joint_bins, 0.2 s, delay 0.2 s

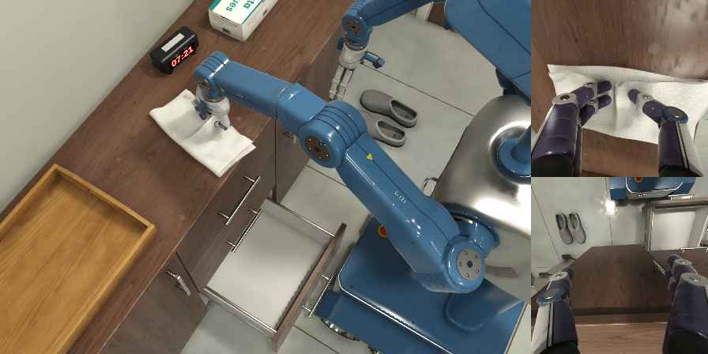R joints 149 -4 111 5 -37 -91, 502 -210 801, 0 -1 -100, 1 100 -1, 126, tips 0 -75 146, 12 74 147, -12 74 147. L joints 119 -11 48 7 -58 -4, 735 106 831, 20 -4 -98, -96 20 -20, 22, tips 0 20 145, 12 -19 146, -12 -19 146. Torso joints 556. Camera 213 629 1955, 25 -36 -90, -85 -53 -2

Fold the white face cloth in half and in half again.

128 128 128 128 128 128 255 128 128 128 128 128 128 128 128 128 128 128 128 128 128 128 30 128 125 128 128 132 128 128 131 128 128
